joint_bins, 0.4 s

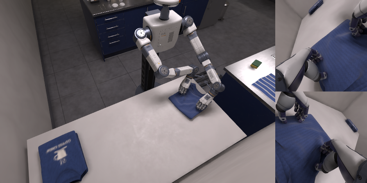R joints 60 -7 -97 76 40 -110 143, 457 65 46, 0 0 -100, 53 -85 0, 45, tips 15 17 125, 21 77 125, 4 77 125, -12 77 122, -28 79 110. L joints 49 14 -40 49 71 -71 -68, 642 98 47, 0 0 -100, -17 98 0, 45, tips 15 -17 124, 21 -77 126, 4 -77 125, -13 -77 122, -28 -80 110. Torso joints 778. Base. Camera 1020 -689 1183, -53 25 -81, 43 90 0

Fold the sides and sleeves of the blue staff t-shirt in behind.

127 128 128 128 128 129 128 120 128 128 128 128 128 128 128 128 128 128 128 128 128 128 128 128 128 128 127 128 128 127 121 128 128 128 128 128 128 128 128 128 128 128 128 128 128 128 128 128 128 128
